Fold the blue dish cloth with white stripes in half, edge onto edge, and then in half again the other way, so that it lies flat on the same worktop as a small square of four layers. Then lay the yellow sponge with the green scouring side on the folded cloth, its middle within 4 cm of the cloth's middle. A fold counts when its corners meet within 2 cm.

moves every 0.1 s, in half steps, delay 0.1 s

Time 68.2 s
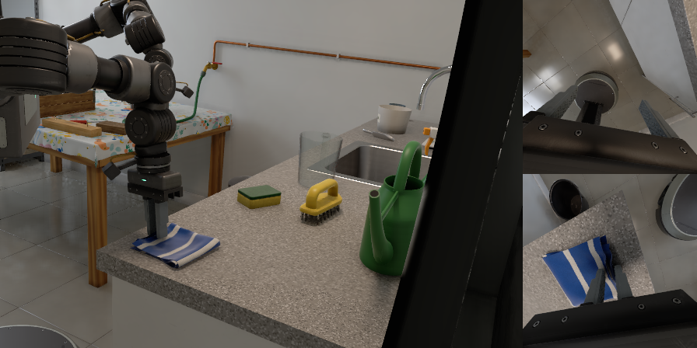C518 R460608470509599493422512561018e421523428 L436589571500600500531500405110e405504623

R483498513511500513500
R482488509508500510500
R482476503505500507489
R485468482
R488470462501500502500e470500477
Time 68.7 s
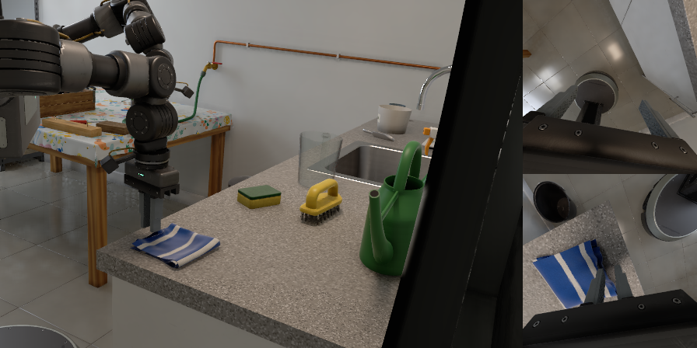C518 R455605472501600500421501561013e419523426 L436589571500600500531500405110e405504623

R490488446e463506471
R492506445e466510472
R496522463e480512482
R499530485
R499532498
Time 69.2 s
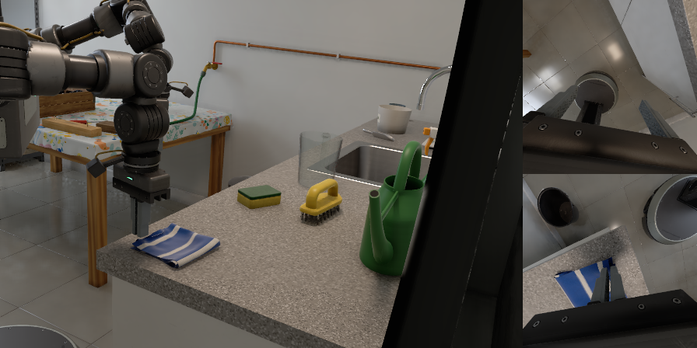C518 R453605461500600500421500562005e411525420 L436589571500600500531500405110e405504623

R498528501
R500516500
hold
hold
R501496502
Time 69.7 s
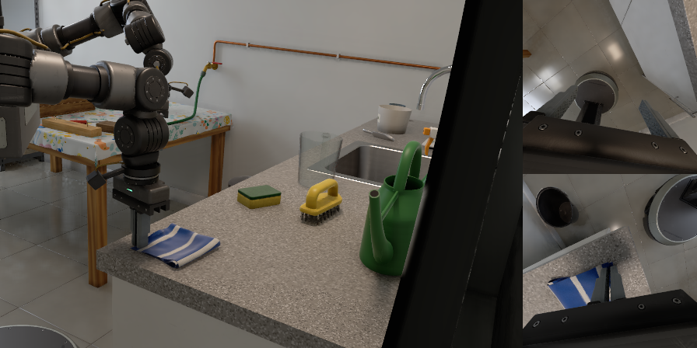C518 R453610461500600500421500562005e411527420 L436589571500600500531500405110e405504623

R501476502
R501456504
R502446506e496470506
R502450506e495462508
R501468502
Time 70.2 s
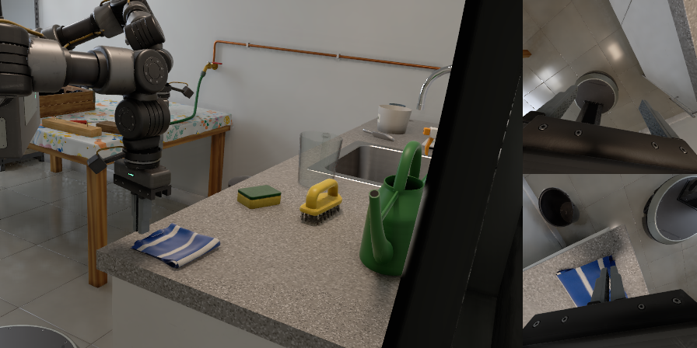C518 R454601461500600500421500561005e411524420 L436589571500600500531500405110e405504623

hold
hold
hold
hold
R515494522500502500540
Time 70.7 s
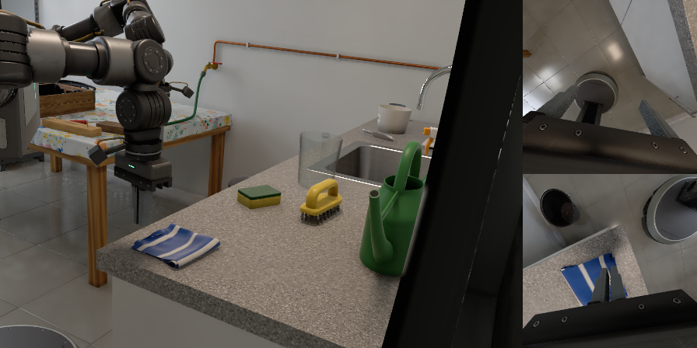C518 R454599461500600500421500562005e410521421 L436589571500600500531500405110e405504623

R532490544500504500540
R548486565500508500540
R559482580500510500540
R564480589500510500540e563452587
R565480593500510500537e562458594
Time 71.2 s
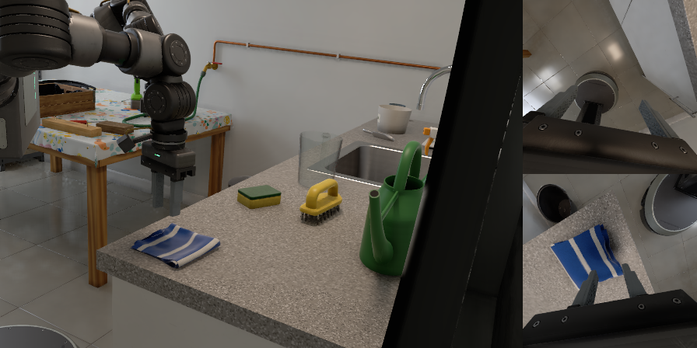C518 R465595475500600500425500566051e420513432 L436589571500600500531500405110e405504623

R567480592502510499500e558468596
R567480592502510499500
R569480591499510498500
R569484591499510498500
R568488594502510499500
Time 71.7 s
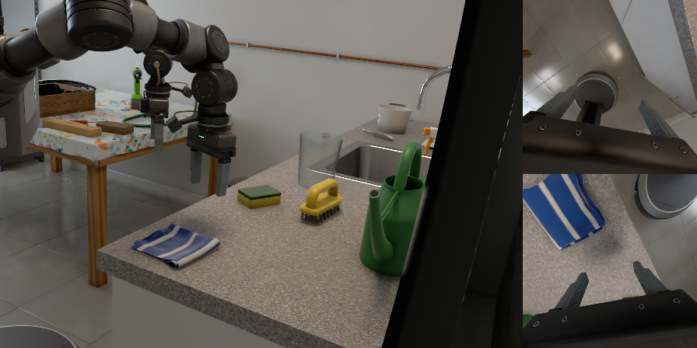C518 R482591499500600499431500573080e436505458 L436589571500600500531500405110e405504623

R567494592502510499500
R567502592501510497500e535512619
R567508592499510498500e530520628
R566512588499508498500e524532630
R562514583499508498500
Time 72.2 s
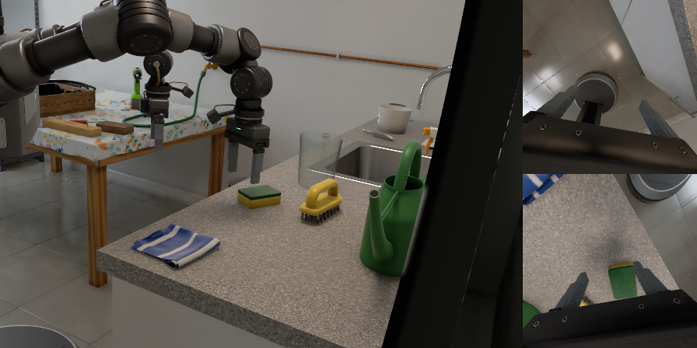C518 R500591523499600500438500579080e446508488 L436589571500600500531500405110e405504623

R551512566499506498500
R537508546499504498500
R519504523
R507500508
R502500499502500499500
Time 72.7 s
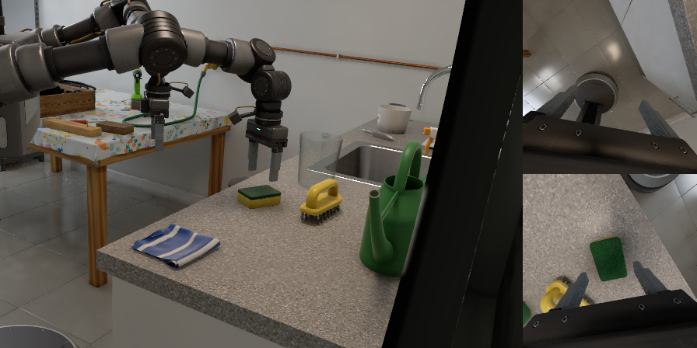C518 R510593536500600499441500581080e449518515 L436589572500600500531500405110e405504623

R499500498
hold
R500498500
R498508501
R497526499
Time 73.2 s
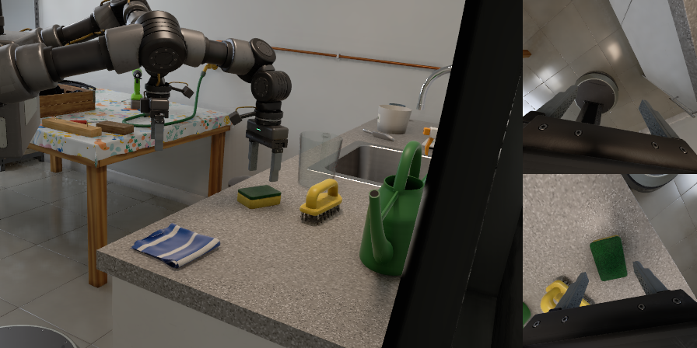C518 R510593536500600500441500581080e449518514 L436589571500600500531500405110e405504623

R495544498
R497552497
R498552501
R500544500
R500532500
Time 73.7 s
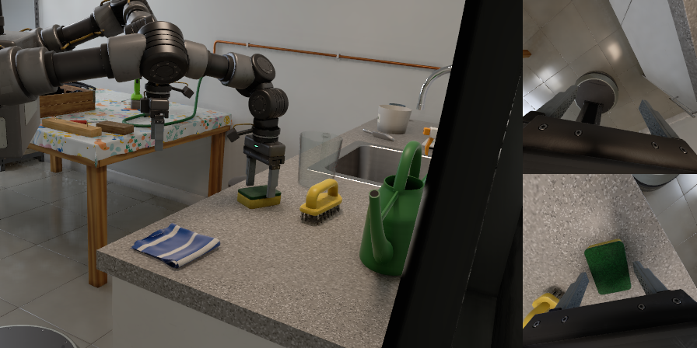C518 R509604535500600500441500581080e451523511 L436589571500600500531500405110e405504623

hold
hold
R498500501
R498500501500500500468
hold
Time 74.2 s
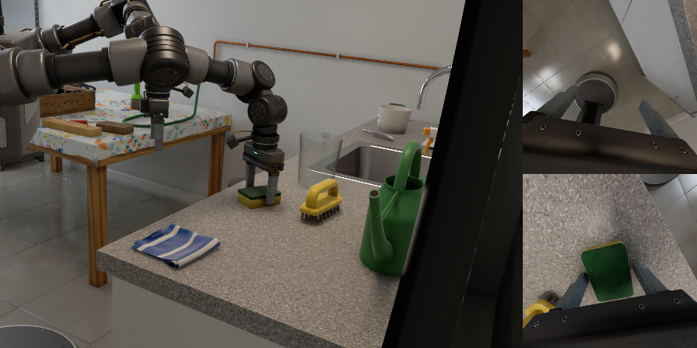C518 R509607535500600500441500581080e451525510 L436589571500600500531500405110e405504623

hold
hold
hold
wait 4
R500500500500500500497
R500502500
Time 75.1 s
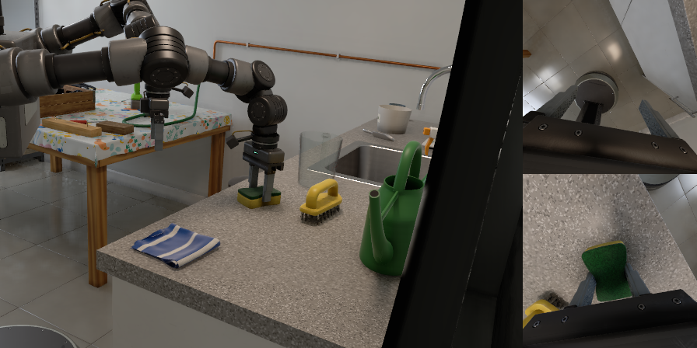C518 R509607535500600500441500581050e451525510 L436589571500600500531500405110e405504623

hold
hold
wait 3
R499480498
R495456493
R488432481
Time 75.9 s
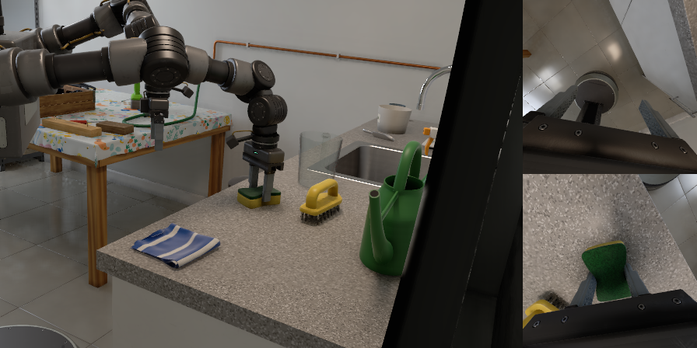C518 R509606535500600500441500581048e451525510 L436589571500600500531500405110e405504623

R479424461500498500500
R464442434500494500500
R453472415500490500500
R448492404500488500500
R448498402501488502500
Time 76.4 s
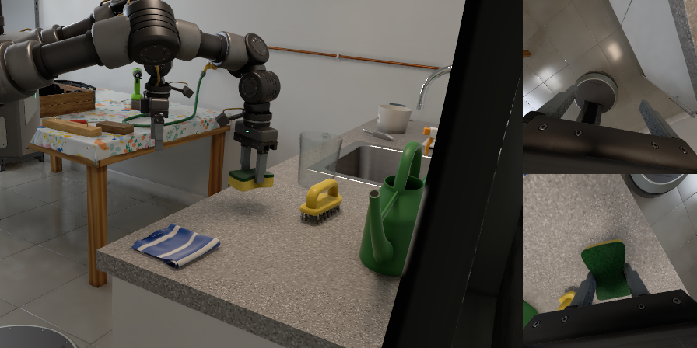C518 R502592523501600500438500578048e448512492 L436589572500600500531500405110e405504623

R446498405499488503500
R447498407498488501500
R447500407500488500500
R446500403501488502500
R446500403501490502500e451500405
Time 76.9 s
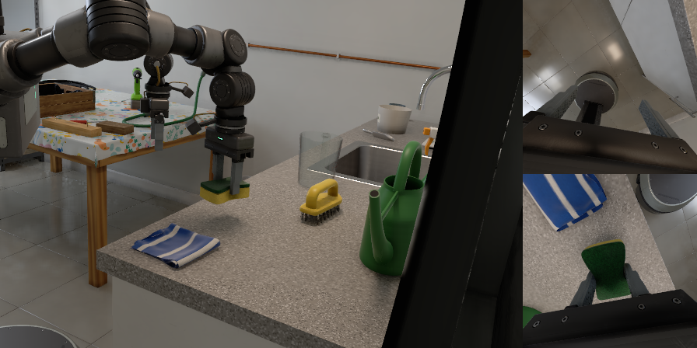C518 R489592499501600500430501571048e440509462 L436589571500600500531500405110e405504623

R446500405498490501500
R447500407498488501500
R448504409500488500500
R454524419501492502500
R464544434499494503500
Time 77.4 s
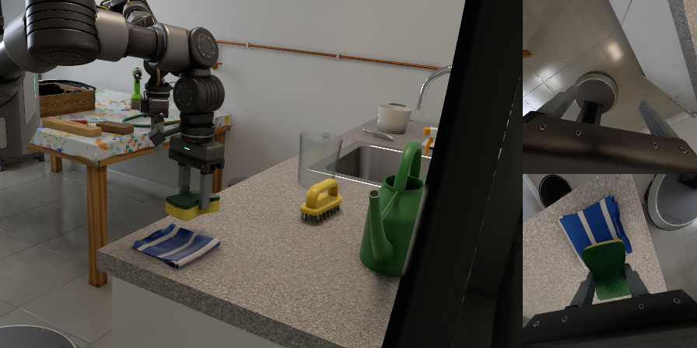C518 R475592474501600500423500564048e426512438 L436589571500600500531500405110e405504623

R478552459
R491546482
R499538496e500512496
R498530501
R498518501
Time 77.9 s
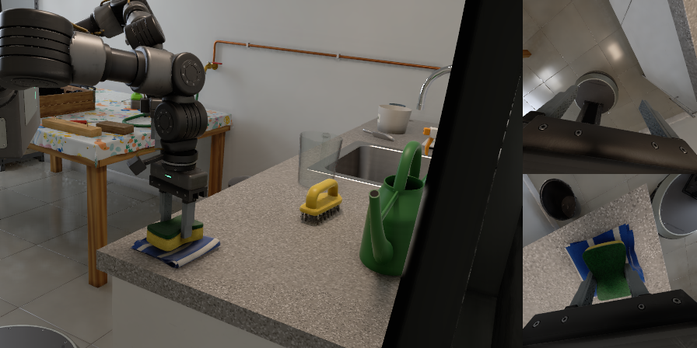C518 R470604465500600500421500562048e422520431 L436589571500600500531500405110e405504623

hold
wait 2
R500498500500500500526
hold
R500500500
hold
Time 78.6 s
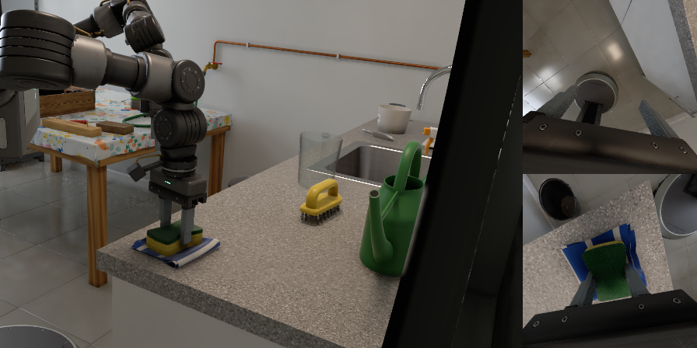C518 R469606465500600500421500562051e422520431 L436589571500600500531500405110e405504623

hold
hold
R500488500
R500466500
R500438500
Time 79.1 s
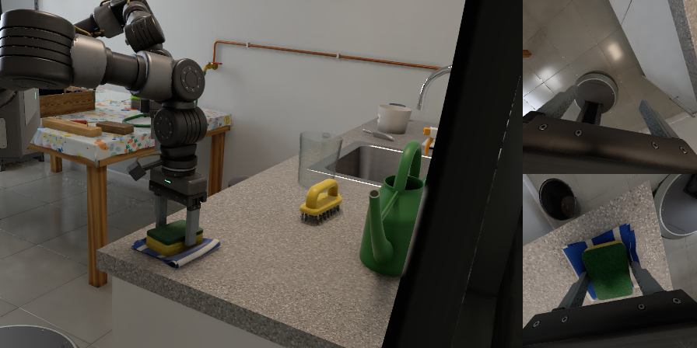C518 R470604464499600500421500562074e422520431 L436589571500600500531500405110e405504623

R499416503
R499402503e483446511
R498400501500500500500e479428519
R500410500e479428523
R500432500e483444522
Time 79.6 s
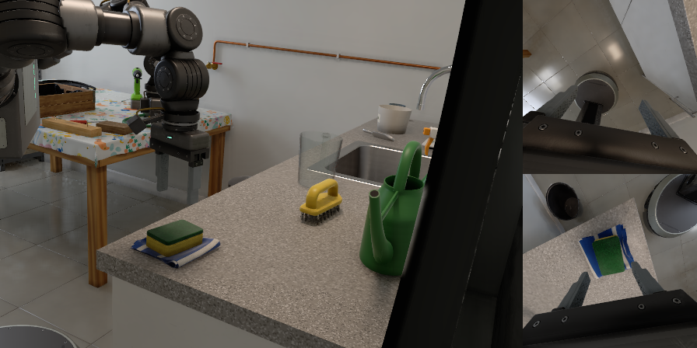C518 R470582465500600500421500562074e418509433 L436589571500600500531500405110e405504623

R500460500e489466515
R500482500
hold
hold
hold
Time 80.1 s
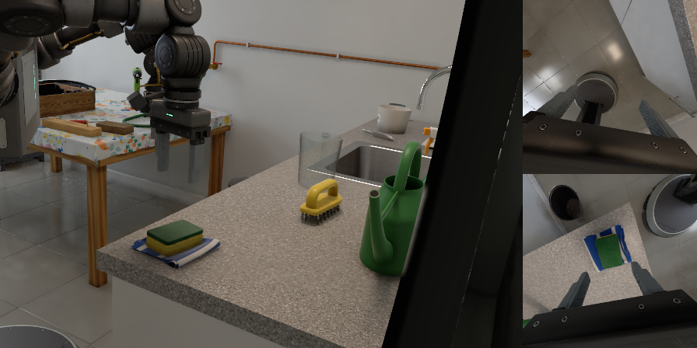C518 R470575464500600500421500562074e416501436 L436589571500600500531500405110e405504623

hold
hold
hold
hold
hold
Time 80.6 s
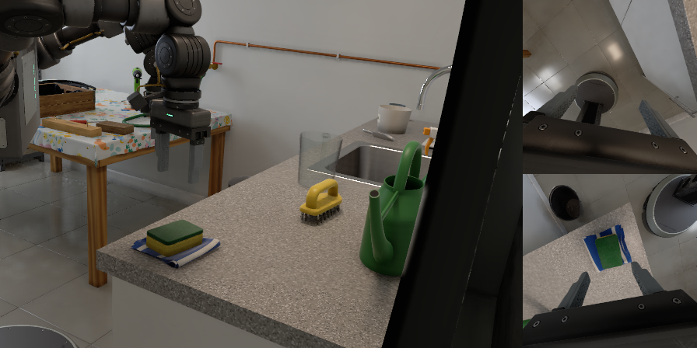C518 R470575465500600500421500562074e416501436 L436589571500600500531500405110e405504623

hold
hold
hold
hold
hold
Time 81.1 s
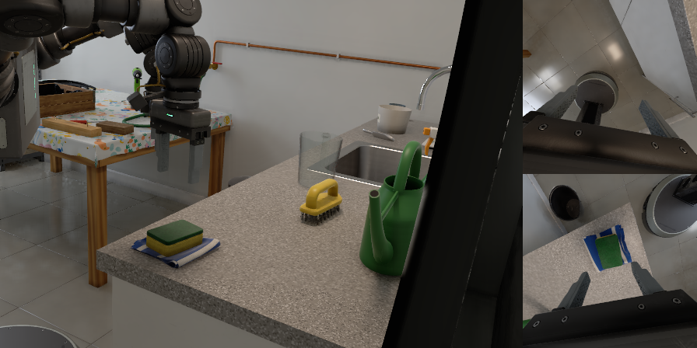C518 R470575464500600500421500562074e416501436 L436589571500600500531500405110e405504623

done
